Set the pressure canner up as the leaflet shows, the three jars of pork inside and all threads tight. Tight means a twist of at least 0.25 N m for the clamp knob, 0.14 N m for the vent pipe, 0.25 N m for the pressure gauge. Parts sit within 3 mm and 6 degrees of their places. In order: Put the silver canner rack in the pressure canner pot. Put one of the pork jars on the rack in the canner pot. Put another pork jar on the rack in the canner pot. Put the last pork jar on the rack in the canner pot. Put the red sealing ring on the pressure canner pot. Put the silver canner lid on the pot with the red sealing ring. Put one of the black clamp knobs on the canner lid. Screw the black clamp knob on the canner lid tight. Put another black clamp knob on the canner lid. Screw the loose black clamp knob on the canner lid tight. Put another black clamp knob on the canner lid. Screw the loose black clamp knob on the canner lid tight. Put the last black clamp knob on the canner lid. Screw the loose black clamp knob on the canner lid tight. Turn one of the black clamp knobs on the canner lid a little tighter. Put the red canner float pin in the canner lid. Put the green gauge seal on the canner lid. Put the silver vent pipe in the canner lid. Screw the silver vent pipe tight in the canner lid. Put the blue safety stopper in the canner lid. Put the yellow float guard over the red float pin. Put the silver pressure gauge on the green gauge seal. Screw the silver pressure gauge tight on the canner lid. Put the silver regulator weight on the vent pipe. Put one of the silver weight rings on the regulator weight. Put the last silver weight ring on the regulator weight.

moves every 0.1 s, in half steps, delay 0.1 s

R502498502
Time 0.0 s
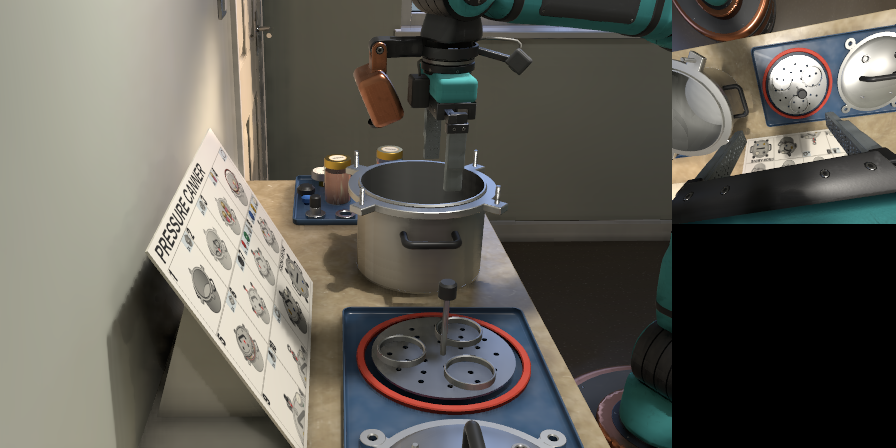C524 R535581473500600500509500400110

E501490
E503466
E506432
E508398
E510375
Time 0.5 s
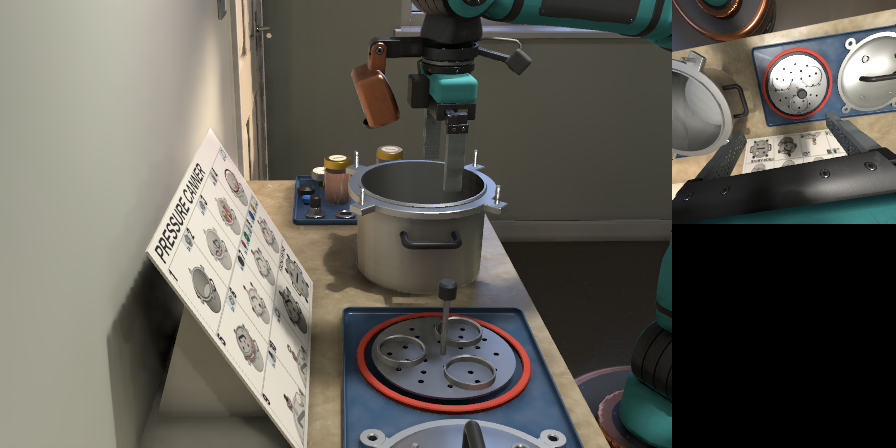C524 R535581473500600500509500400110

E511367
E510377
E508403
E505440
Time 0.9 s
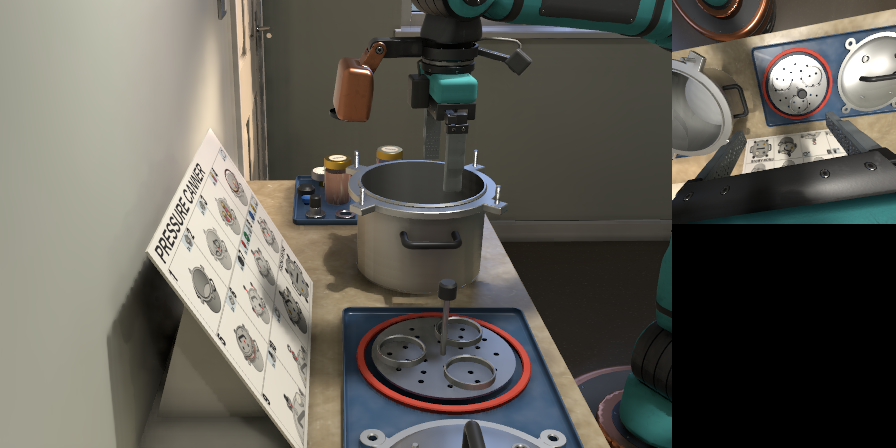C524 R535581473500600500509500400110

hold
hold
hold
hold
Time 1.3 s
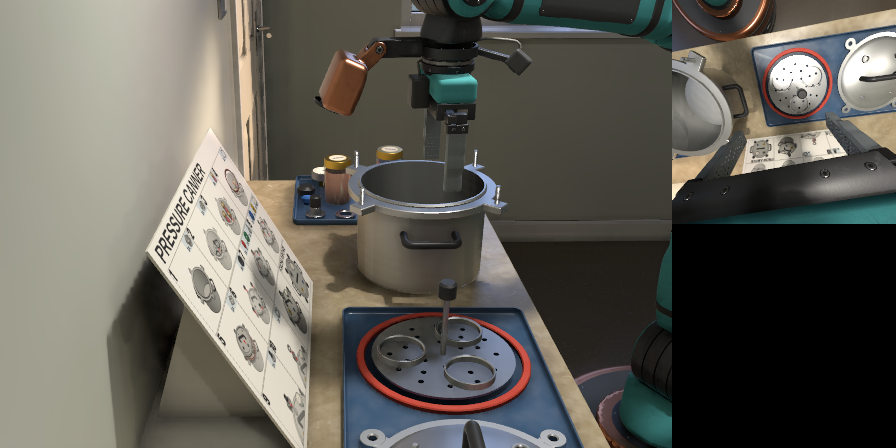C524 R535581473500600500509500400110

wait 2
E500503
E500520
E500550
E500585
E500615
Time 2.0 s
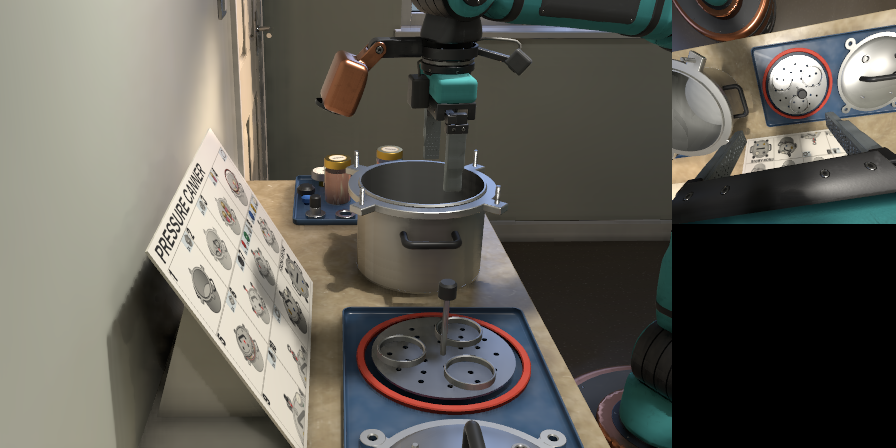C524 R535581473500600500509500400110

E500632
E500633
E500615
E500583
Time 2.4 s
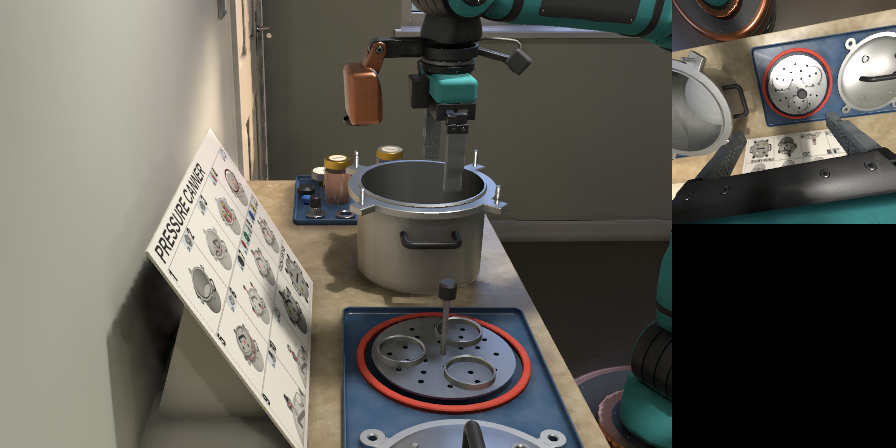C524 R535581473500600500509500400110

hold
hold
hold
hold
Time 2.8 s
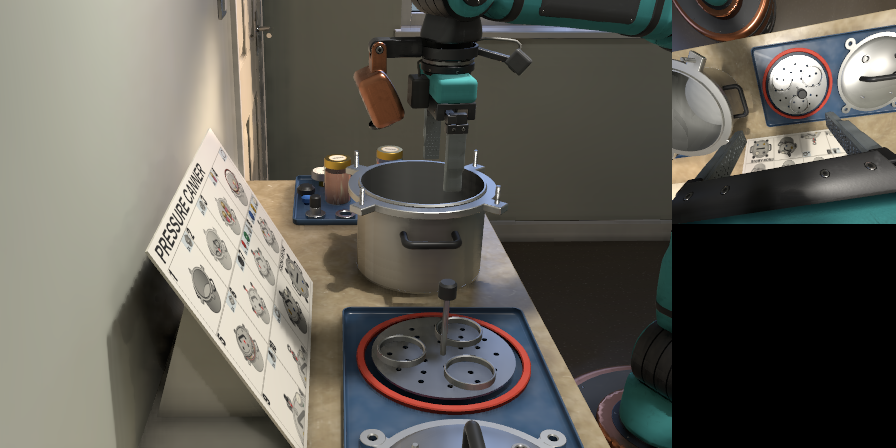C524 R535581473500600500509500400110

hold
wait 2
R502480502
R502466500500500500460
R505470490500500500460
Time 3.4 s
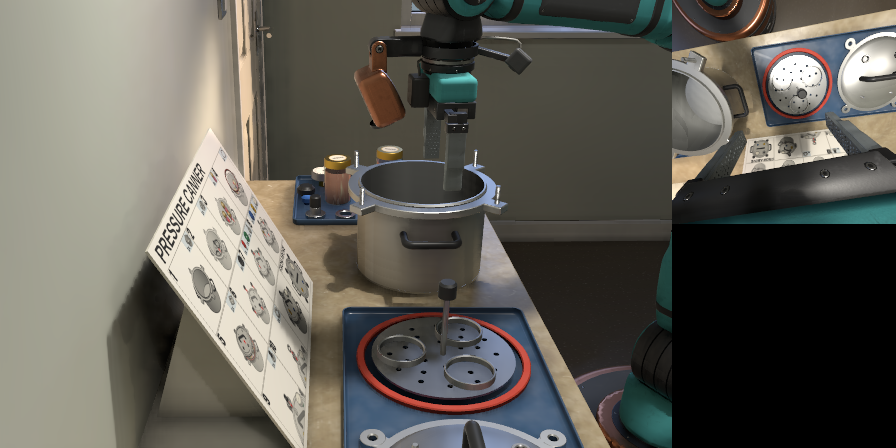C524 R535579473500600500509500400110

R508488479500500500460
R511528467
R512562459
R512594457
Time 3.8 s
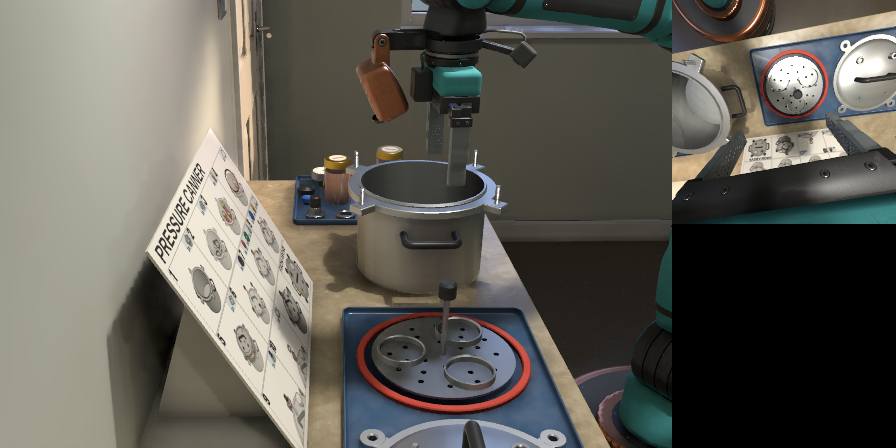C524 R536581469500600500509500400104

R512612457498500502460
R511620465498500502462
R509618473
R507600485
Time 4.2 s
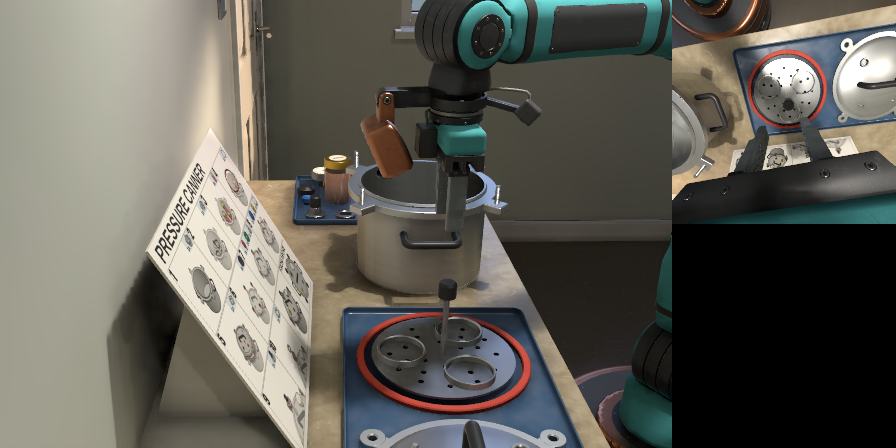C524 R537598463500600500509500400044

R505578492
R504548498
R502522500500500500500
hold
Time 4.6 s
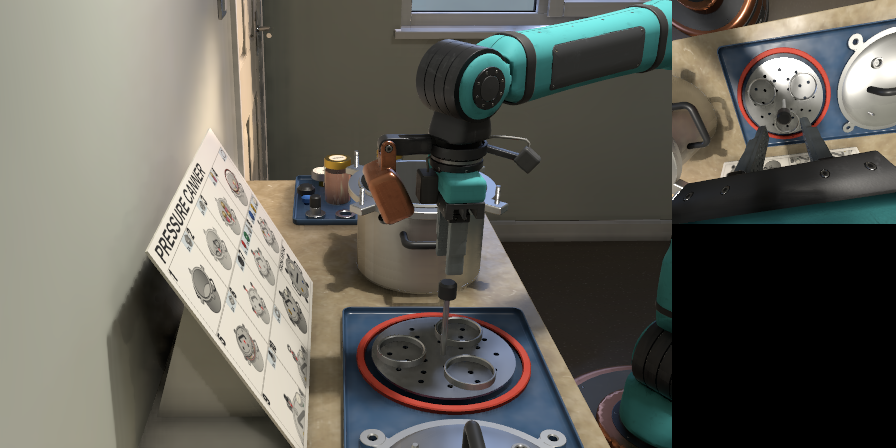C524 R537608461500600500509500400044

R502500502
R502498502
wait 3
R502496502
R504494504
hold
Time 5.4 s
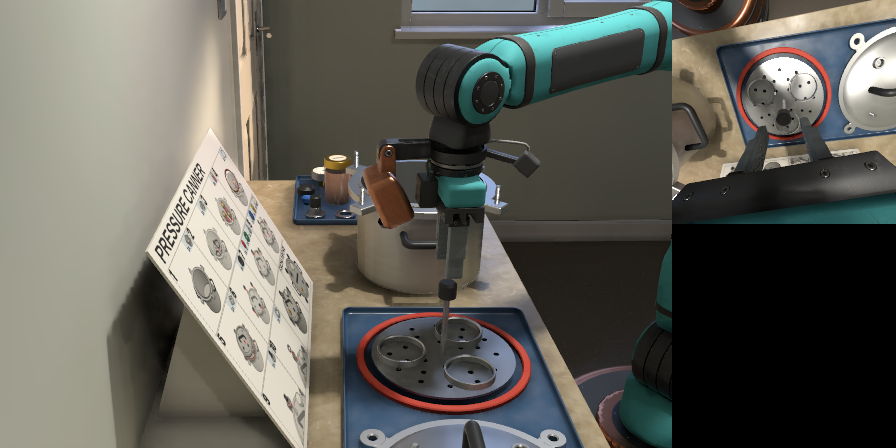C524 R537609461500600500509500400044

hold
hold
hold
R502512502
R502526502
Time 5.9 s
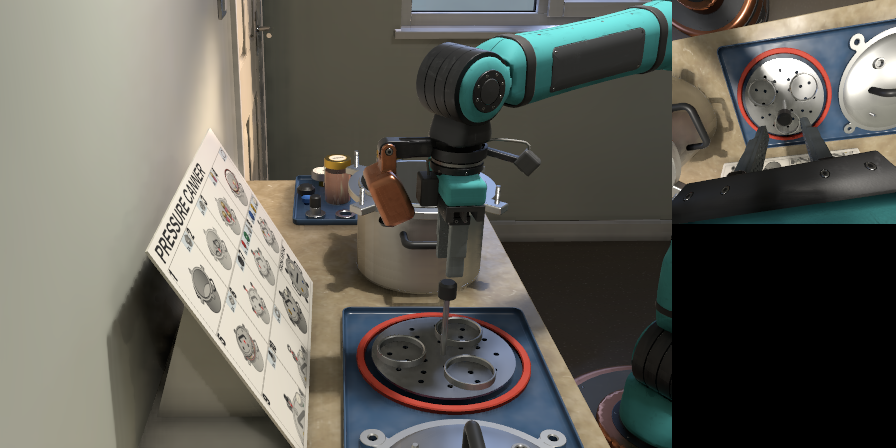C524 R537609462500600500509500400044

R502542502
R502548502
R502546502
R502538502
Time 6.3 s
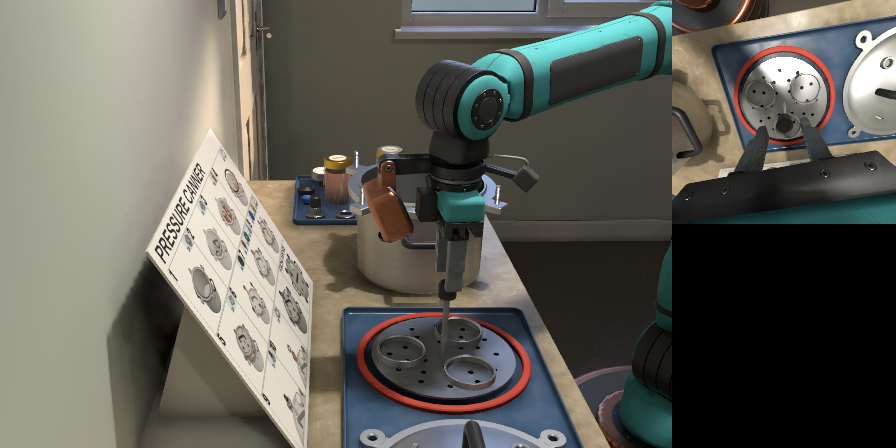C524 R537615462500600500509500400044

hold
R502512502
hold
hold
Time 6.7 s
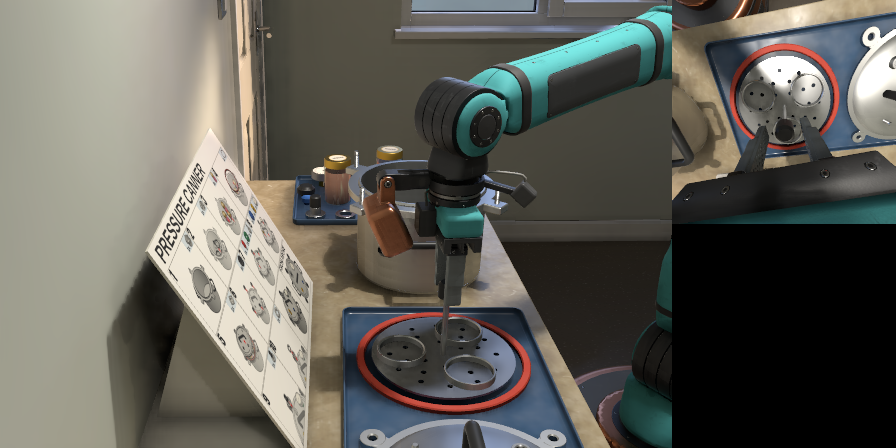C524 R537619462500600500509500400044

hold
R502498500500500500460
R502498500500500500460
R502498502500500500466
hold
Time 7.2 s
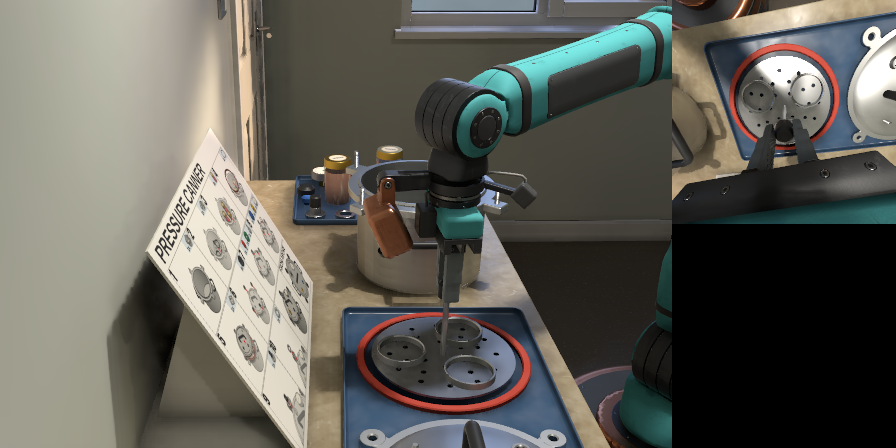C524 R537619461500600500509500400023

R502486502
R502466502
R502440502
R502416500
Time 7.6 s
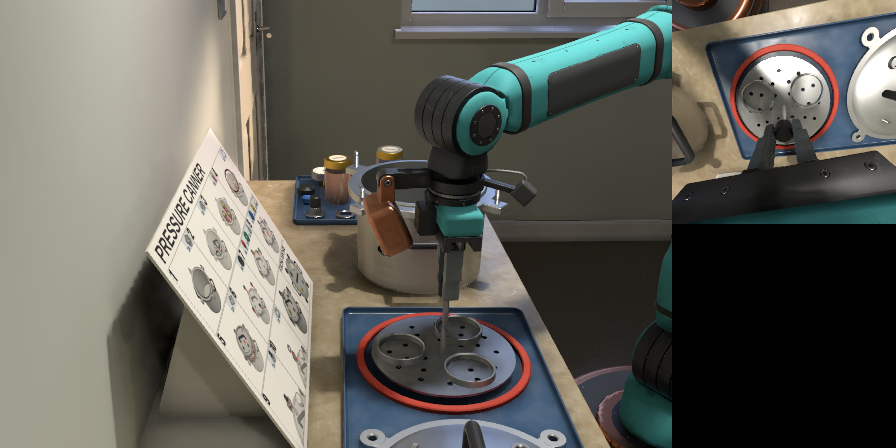C524 R537616461500600500509500400023

R502406500
R502412500
R502432502
R502456502
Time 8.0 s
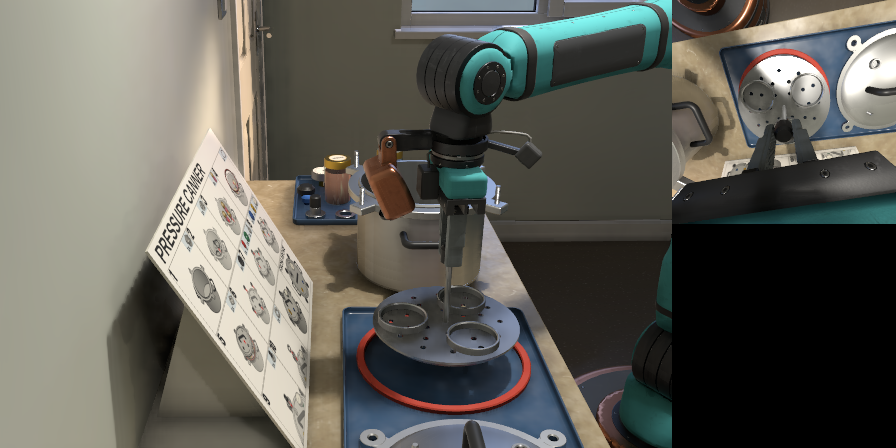C524 R537603461500600500509500400023

hold
hold
hold
hold
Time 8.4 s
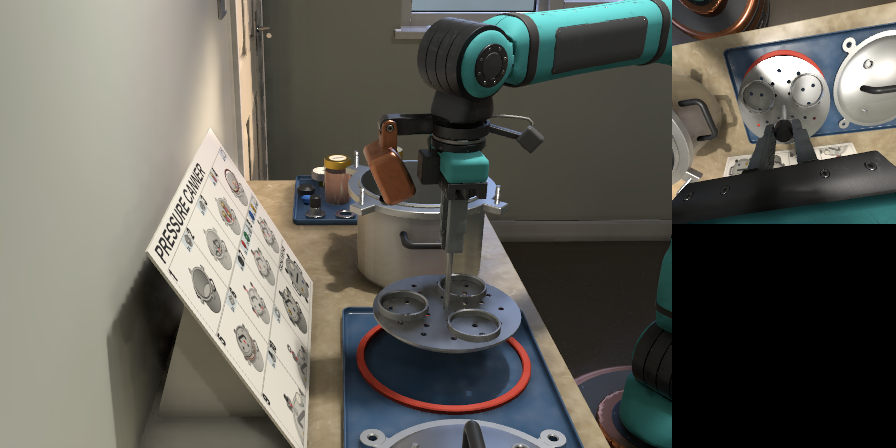C524 R537601461500600500509500400023

R504472504
R503448510
R504416526
R504394547
R501384572
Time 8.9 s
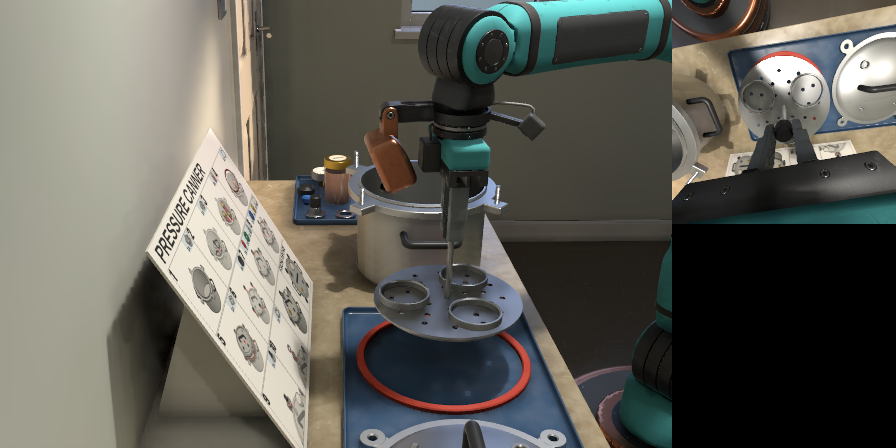C524 R538594463500600500509500400023

R500386592498498500500
R498398612
R498412626
R501426637
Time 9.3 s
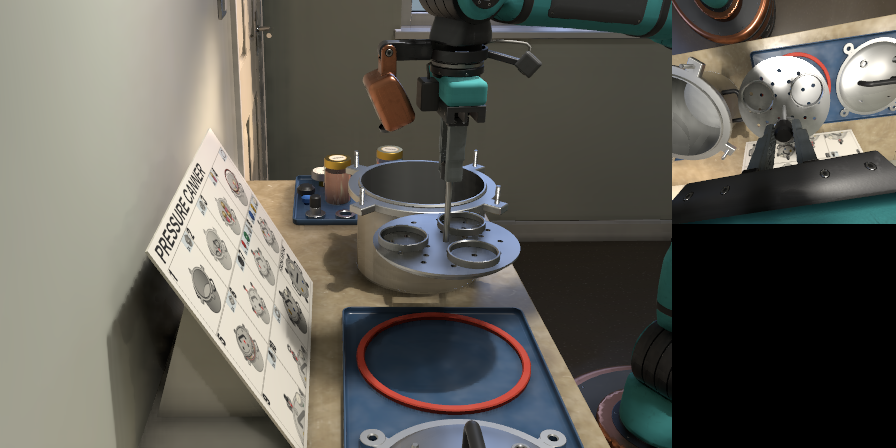C524 R537578476500600499510499400023

R504440643
R504452645
R503462647502498502500
R501470649
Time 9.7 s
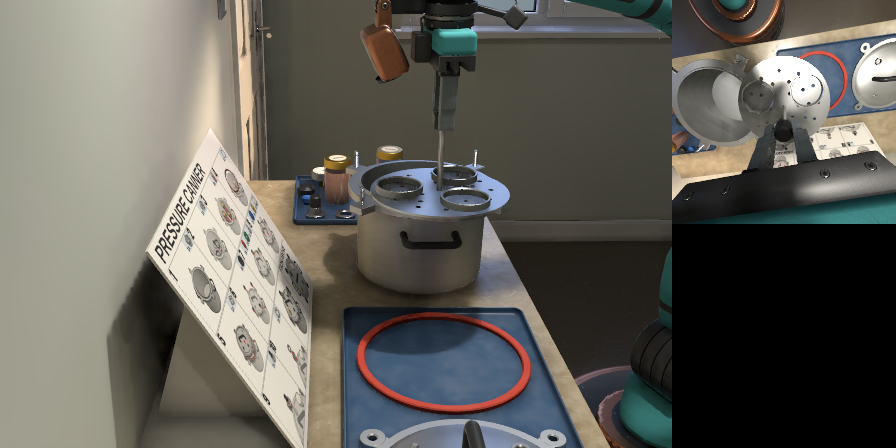C524 R537570497500600499510499401023

R501478651
R502486651
R504498647
R504522627
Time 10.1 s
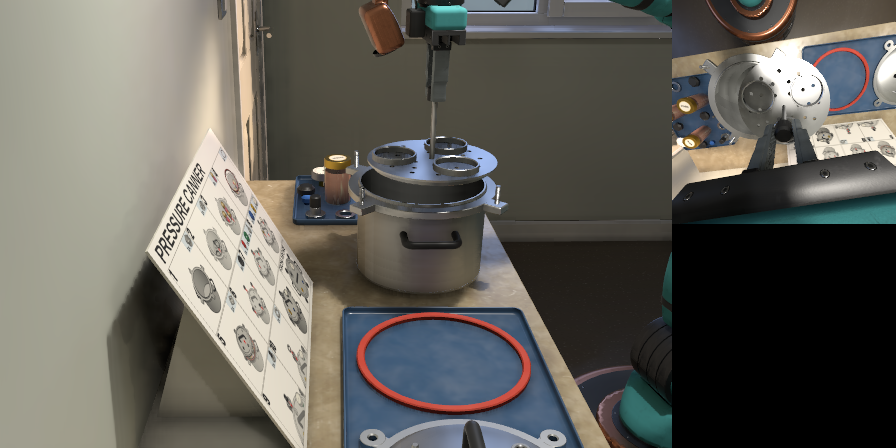C524 R537567519500600499511499401023

R503544599500498500500
R501556564
R500556534
R500540514
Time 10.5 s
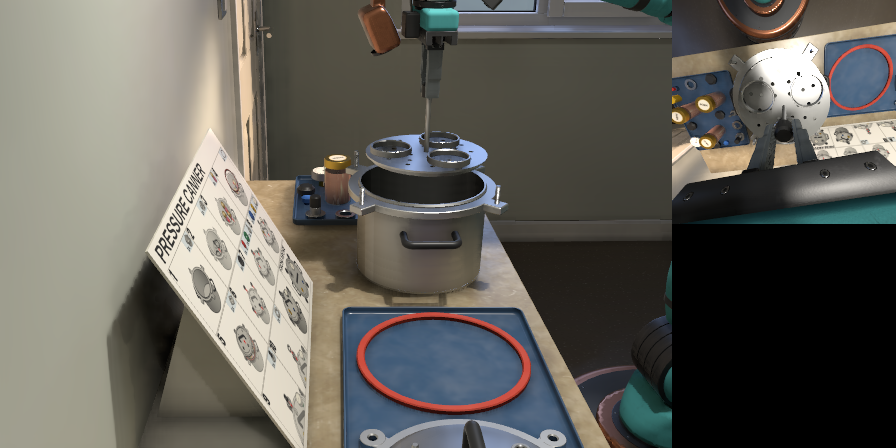C524 R537573533500600499511499401023

R502522504
hold
hold
hold
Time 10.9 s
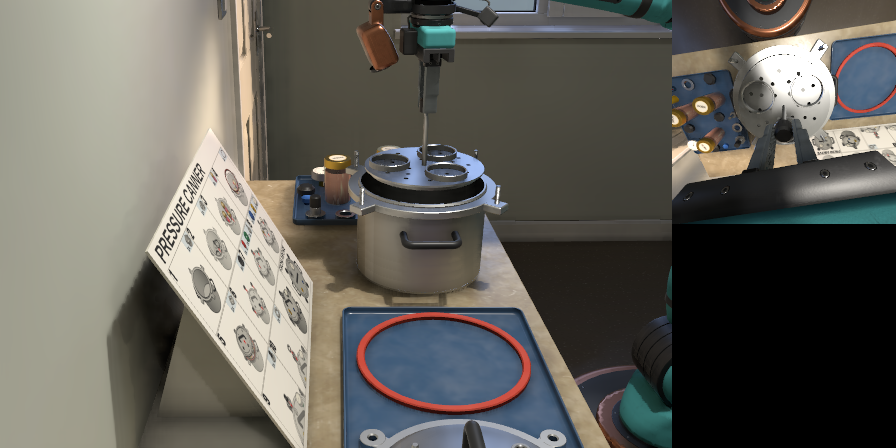C524 R537577534500600499512499401023

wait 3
R502496498
hold
hold
R502510500
R502522500
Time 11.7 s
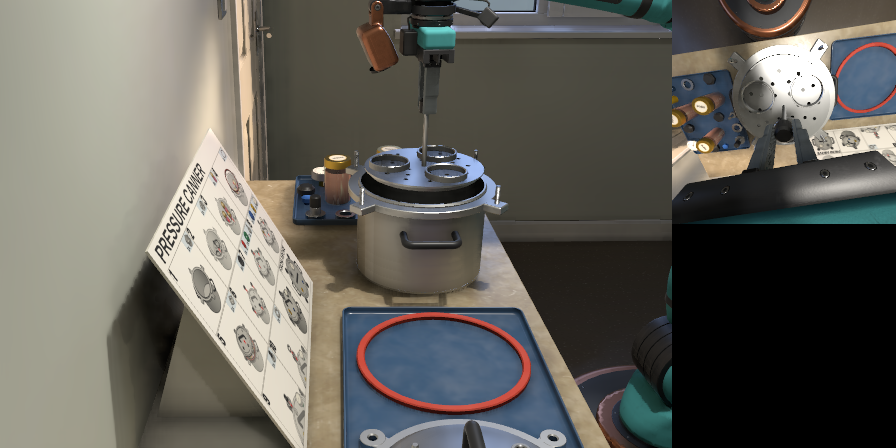C524 R537577534500600499512499401023

R502532500
R502538500
R504550500
R504566500
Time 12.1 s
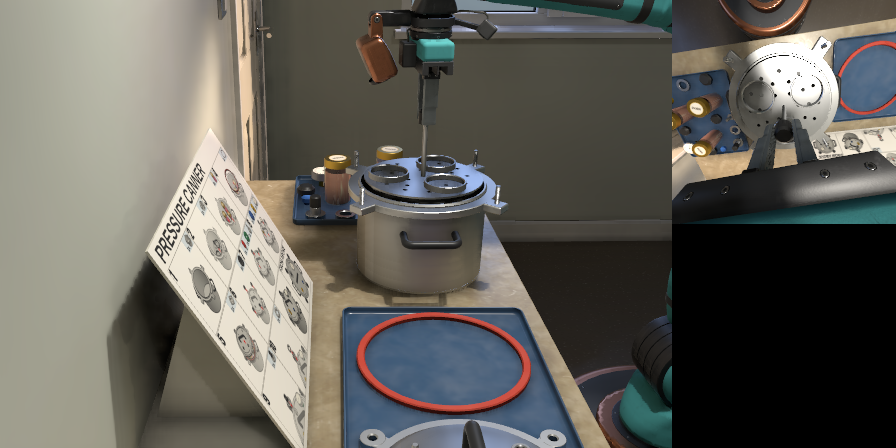C524 R537583534500600499512499401023

R504586500
R502598500
R500604500
R500606500
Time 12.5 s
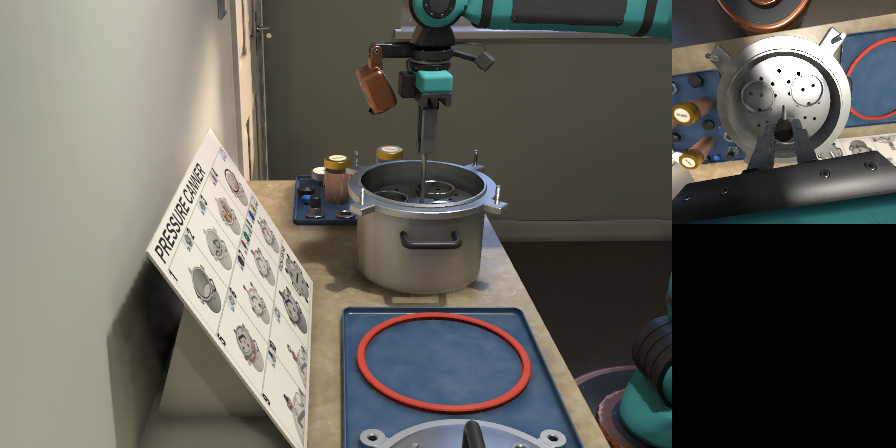C524 R537597534500600499512499401023

R502600502
R502592504
R504572504
R502554502
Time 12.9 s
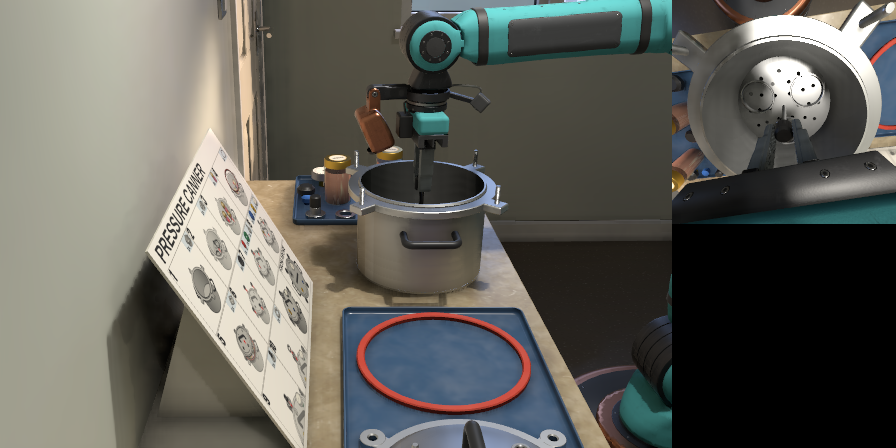C524 R537612535500600499512499401023

R502538500
R502528498
hold
hold
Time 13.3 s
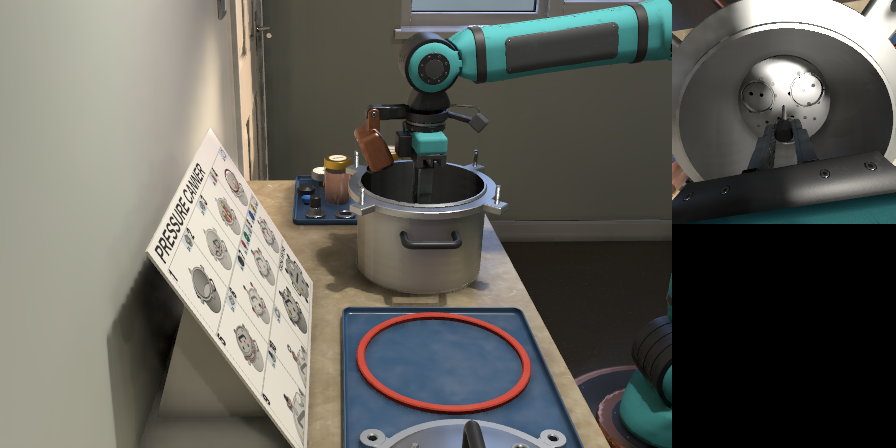C524 R537618535500600499512499401023

R502500500
R502500500500500500500
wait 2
R500498498
hold
R500496496
R500496498
hold
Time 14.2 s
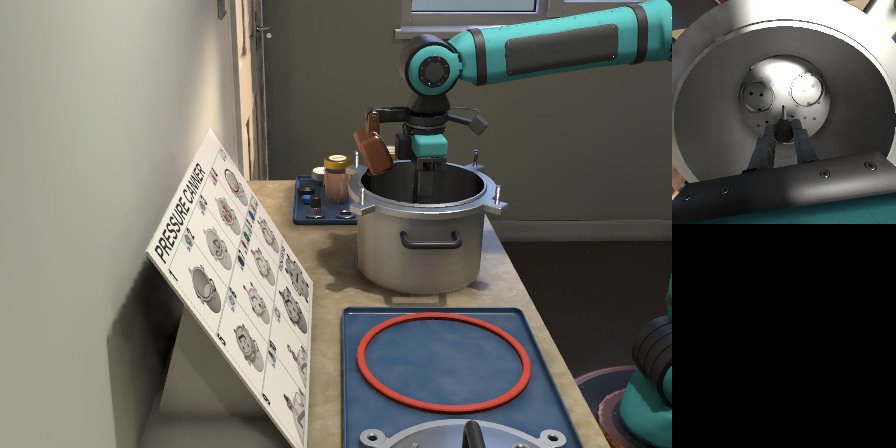C524 R537618534500600500512500401023

hold
R502498500500500500521
hold
hold
hold
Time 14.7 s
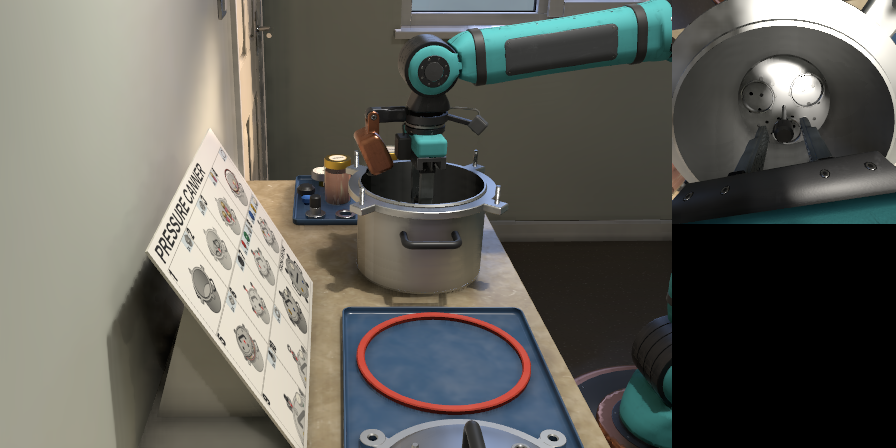C524 R537618534500600500512500401044

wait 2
R502478500
R502456500
R502426504
R502406514500498500528
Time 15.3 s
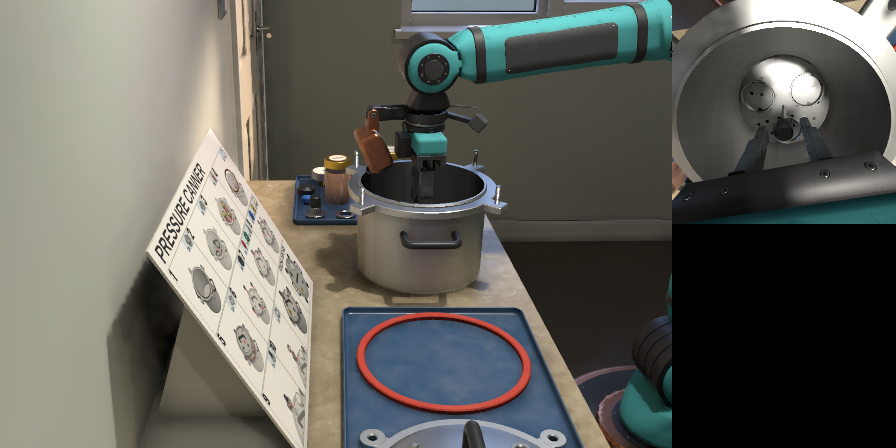C524 R537615534500600500512500401044

R503406543500496500500
R503418575500494500500
R503444609500492500500
R504464634500490500500
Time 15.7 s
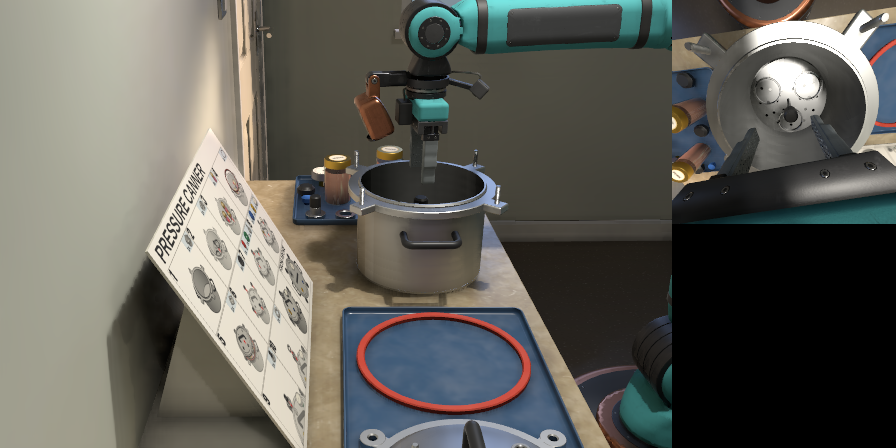C524 R537602541500600500514500401072

R503482646500490500500
R505490651502490500500
R502498653502490500500
R502506653502490500500
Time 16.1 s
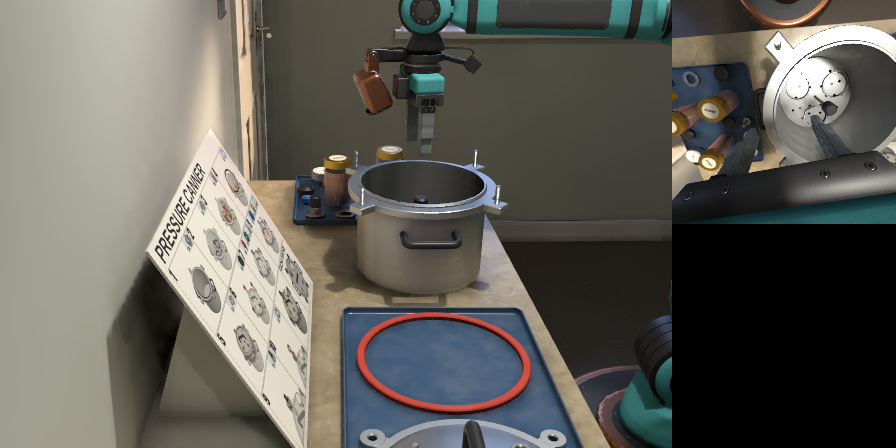C524 R537599562500600499519499402072

R503520651502490500500
R505534644502490498500
R505556624502492498500
R506572598502492499500
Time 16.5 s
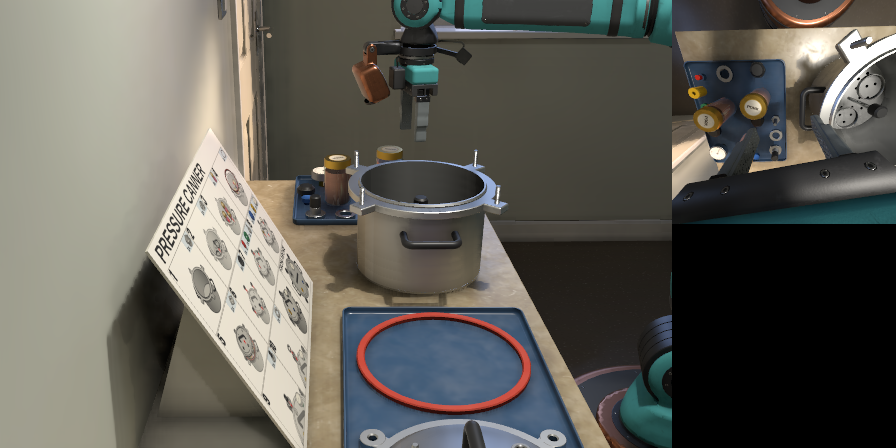C524 R537602584500600499524499403072

R504576565502494500500
R504566534
R502546515
hold
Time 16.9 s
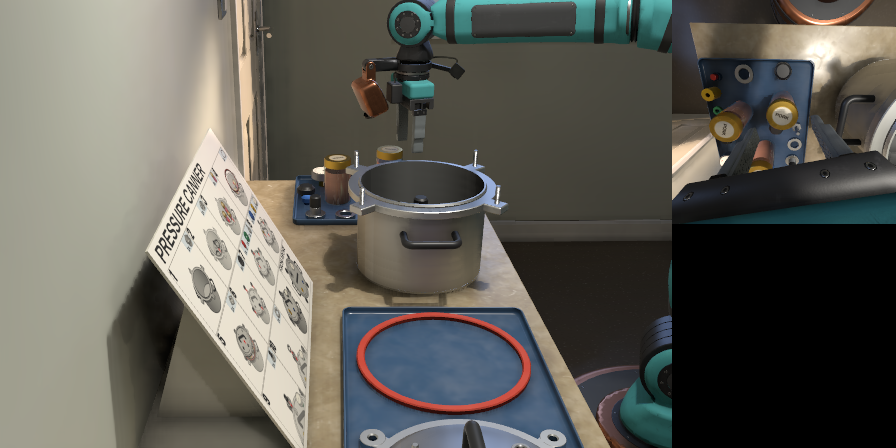C524 R537613594500600499526499404072

R502510501
hold
hold
hold
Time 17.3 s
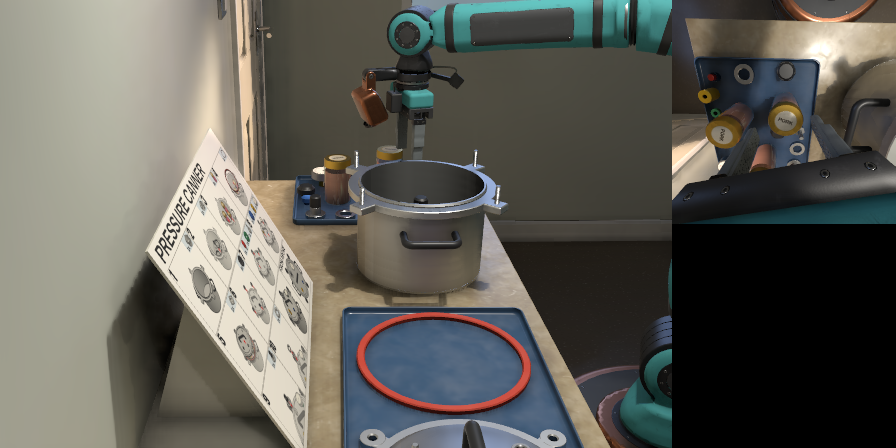C524 R537615594500600500527500404072

hold
R501518496
R501536496500498500500
R502552494
R501550496
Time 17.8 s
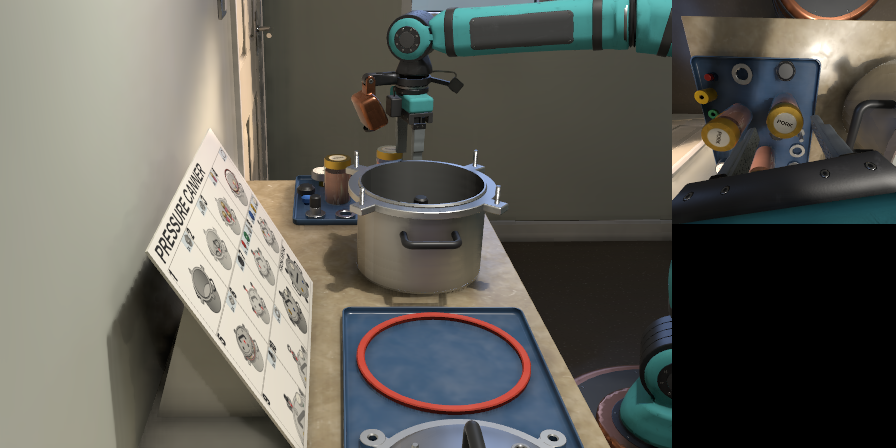C524 R537619594500600500527500404072

R503536497
R502520499
hold
hold
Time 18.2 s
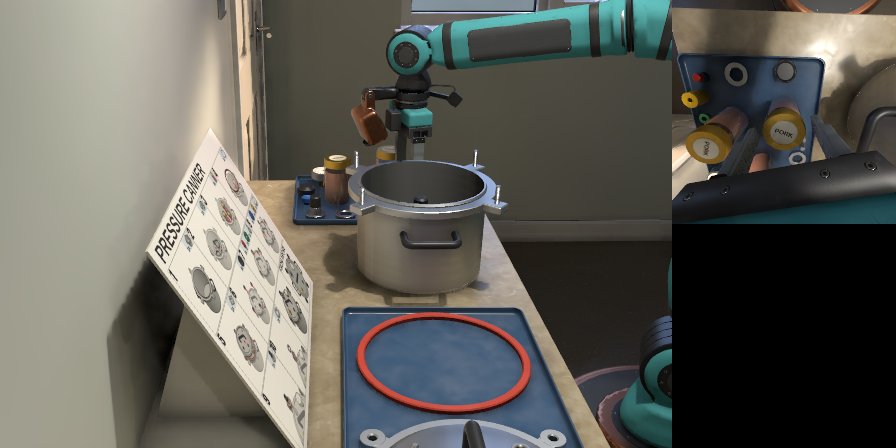C524 R537624594500600500527500404072

hold
R502498499500500500460
R502498499500500500460
R502498499500500500460
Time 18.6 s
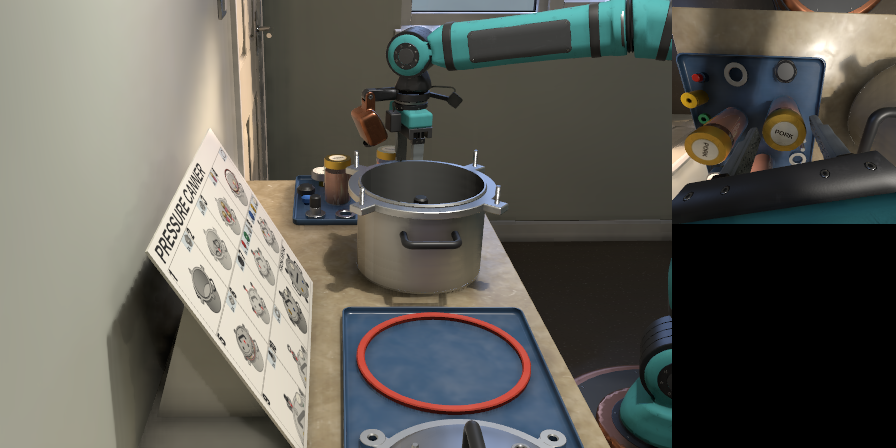C524 R537624594500600500527500404054

R502498499500500500490
R502494499500500500490
R502478499500500500490
R500456500
R500428500
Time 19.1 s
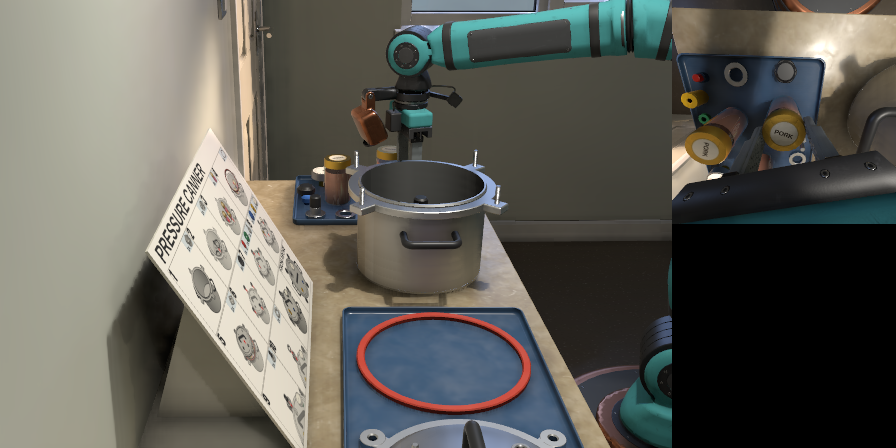C524 R537623594500600500527500404054

R500412500
R501410498
R502422499
R502446499
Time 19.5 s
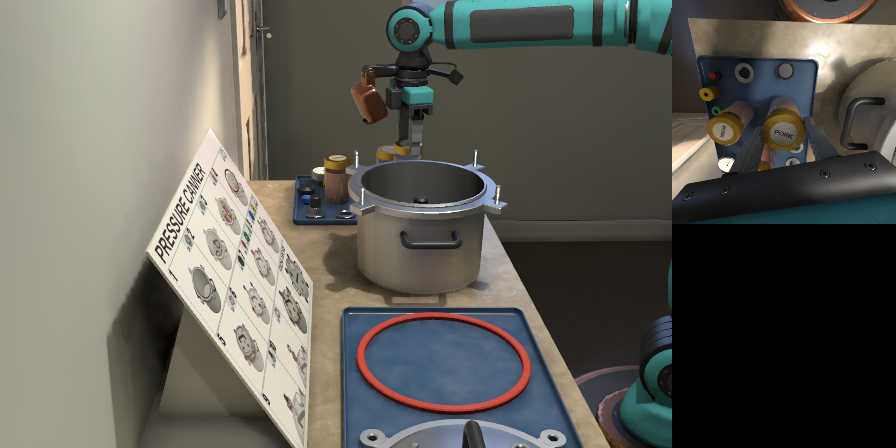C524 R537611594500600500527500404054

hold
hold
hold
R502494499
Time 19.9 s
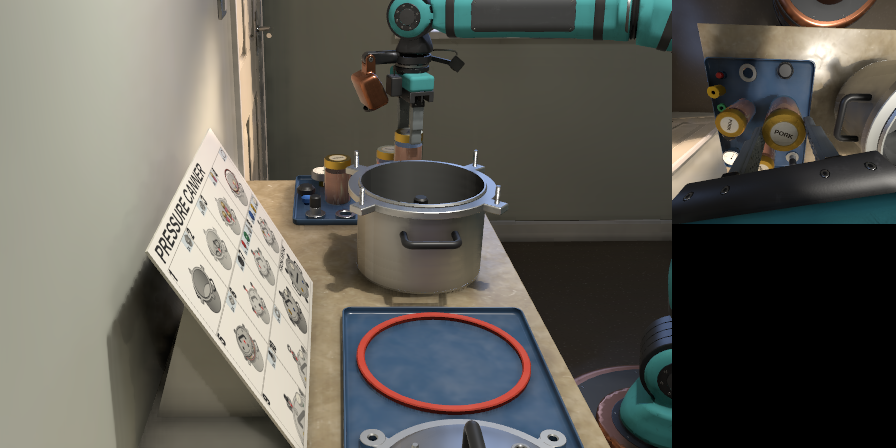C524 R537607594500600500527500404054

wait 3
R504472495500494500500
R505446489500484500500
R509414469500472500500
R512396447500464500500
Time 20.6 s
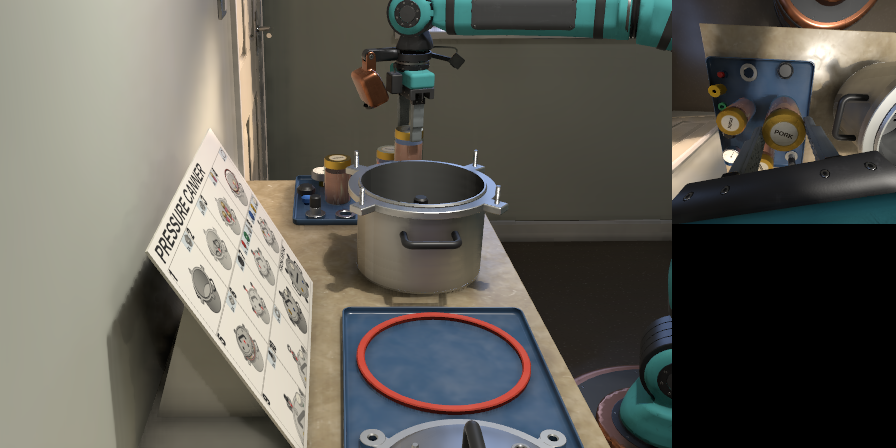C524 R537603593500600500531500405054

R514390418502458501500
R515392398500454500500
R517402380500452500500
R518412371499452502500
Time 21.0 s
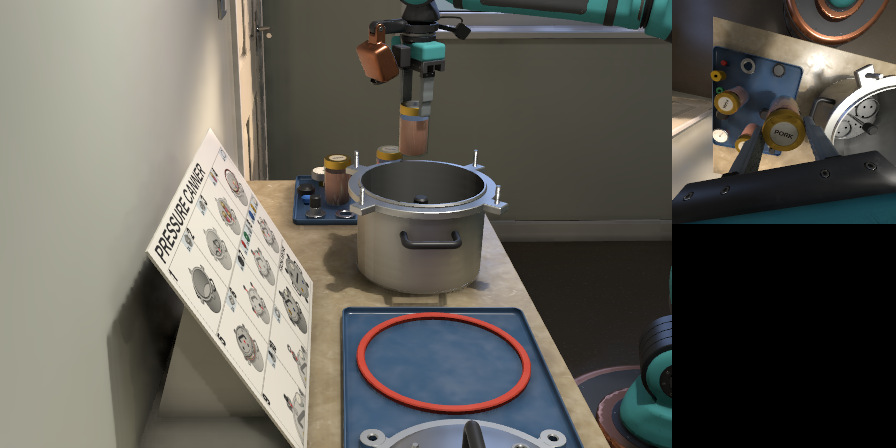C524 R539588582500600500551500414054

R520424364499452502500
R524438362499452502500
R523458366500454500500
R521484375499458499500
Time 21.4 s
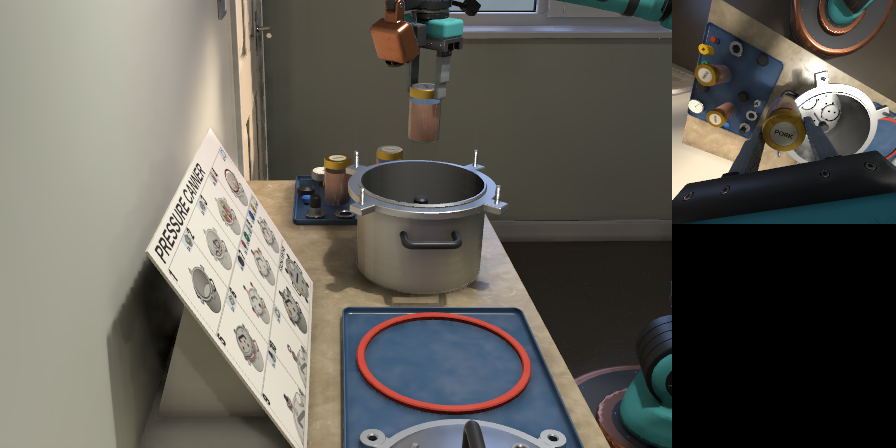C524 R541577563499600501571501429054

R518522400499462499500
R515558427497466500500
R511588459498476501500
R505608479
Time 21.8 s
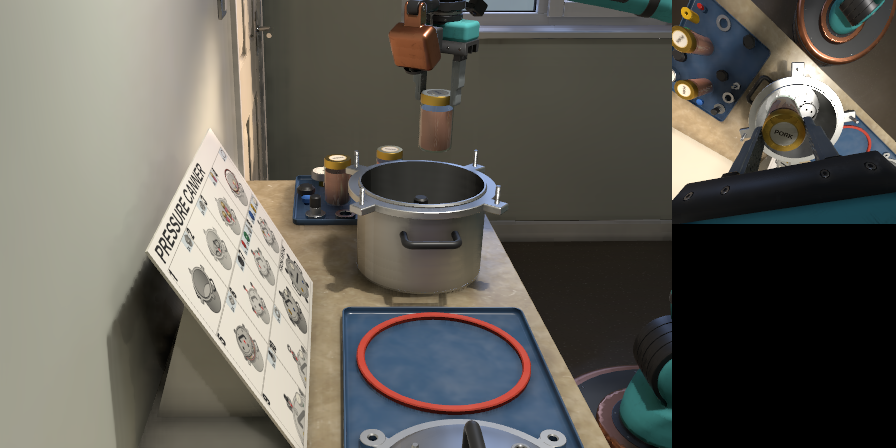C524 R544580548500600500583500444054

R500620493500494500500
R498624497
R499620498
R499614498
